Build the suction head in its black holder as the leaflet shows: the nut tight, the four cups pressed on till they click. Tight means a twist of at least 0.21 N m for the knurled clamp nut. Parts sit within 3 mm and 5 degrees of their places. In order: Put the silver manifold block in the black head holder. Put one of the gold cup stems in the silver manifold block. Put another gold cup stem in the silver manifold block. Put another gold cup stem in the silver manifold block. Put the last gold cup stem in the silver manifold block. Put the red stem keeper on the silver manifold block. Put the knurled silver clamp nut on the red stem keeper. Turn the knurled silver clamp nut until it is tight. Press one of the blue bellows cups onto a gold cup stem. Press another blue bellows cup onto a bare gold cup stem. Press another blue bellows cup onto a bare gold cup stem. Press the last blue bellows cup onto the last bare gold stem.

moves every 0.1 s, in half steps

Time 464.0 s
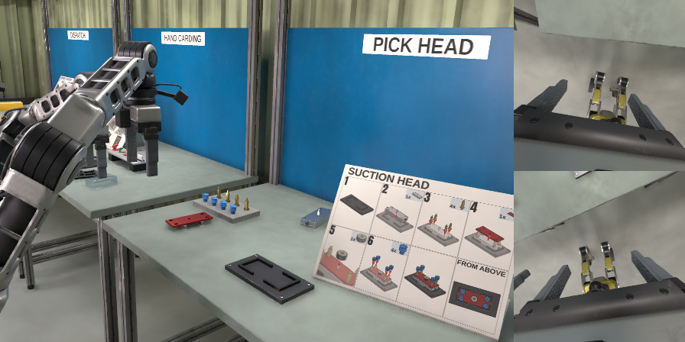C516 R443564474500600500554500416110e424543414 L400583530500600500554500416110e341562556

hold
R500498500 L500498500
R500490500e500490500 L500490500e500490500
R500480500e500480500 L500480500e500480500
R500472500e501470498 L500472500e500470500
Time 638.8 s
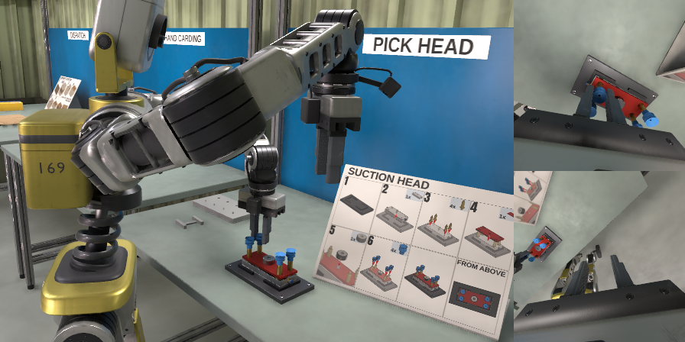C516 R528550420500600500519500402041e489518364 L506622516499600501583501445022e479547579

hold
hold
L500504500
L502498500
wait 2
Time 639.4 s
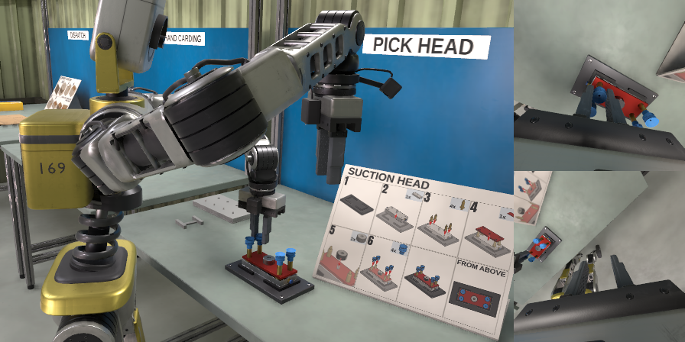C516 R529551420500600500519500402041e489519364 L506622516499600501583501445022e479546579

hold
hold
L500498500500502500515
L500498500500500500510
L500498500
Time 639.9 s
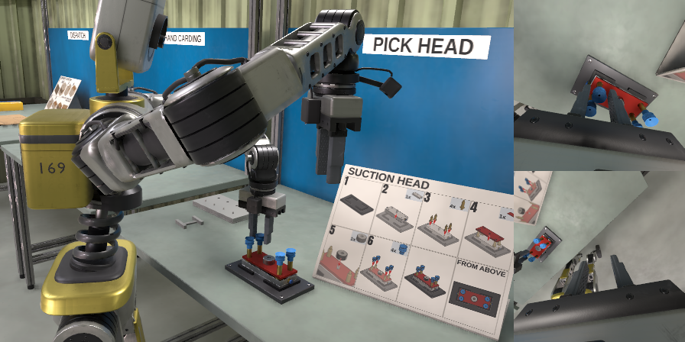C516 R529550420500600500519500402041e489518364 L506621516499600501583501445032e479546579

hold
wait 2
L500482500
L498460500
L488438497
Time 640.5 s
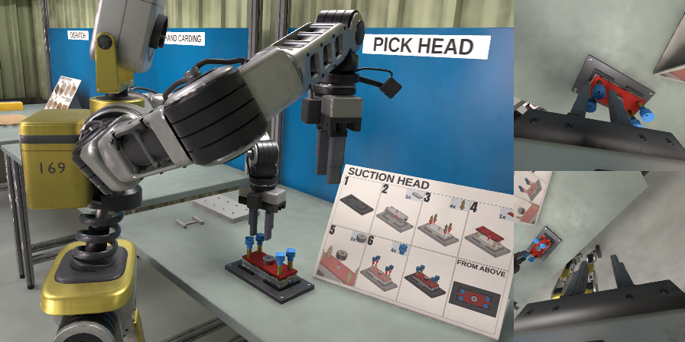C516 R529551420500600500519500402041e489518364 L506619516499600501583501445032e478544580

L474426494
L460420493
L450424492
L447428490
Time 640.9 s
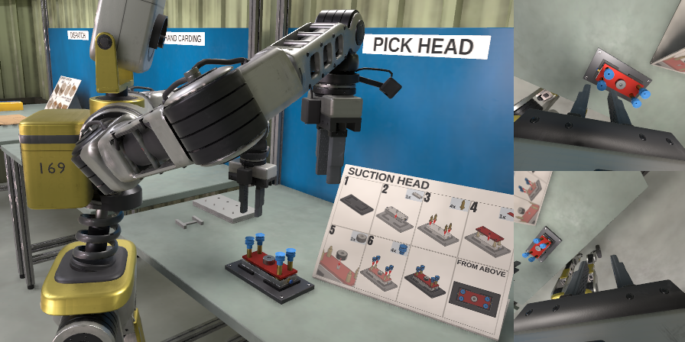C516 R529551420500600500519500402041e489518364 L498601514500600501583501445032e475537582

L449434490e488458503
L458448493
L472464496
L486482497
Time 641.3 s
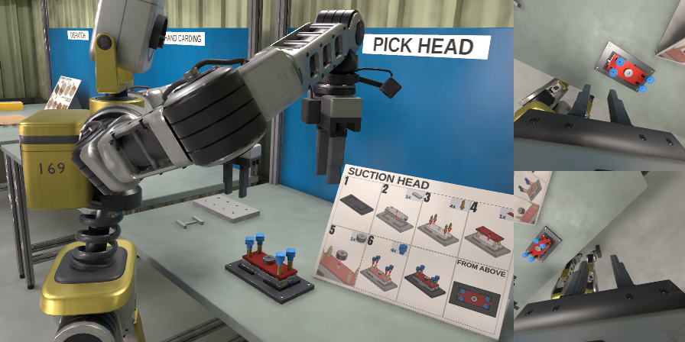C516 R529551420500600500519500402041e489519364 L489589513500600501583501445032e473530583

hold
hold
hold
hold
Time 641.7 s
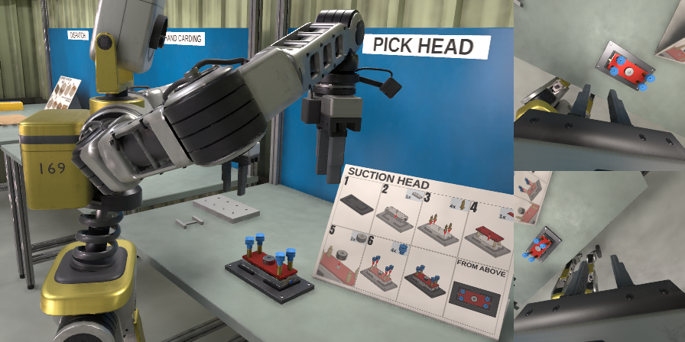C516 R529551420500600500519500402041e489519364 L489589513499600501583501445032e473529582

L500500500
hold
hold
hold
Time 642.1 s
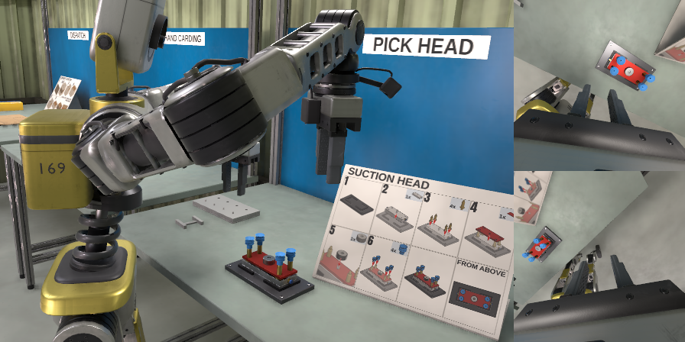C516 R529551420500600500519500402041e489519364 L489589513499600501583501445032e473529582

done
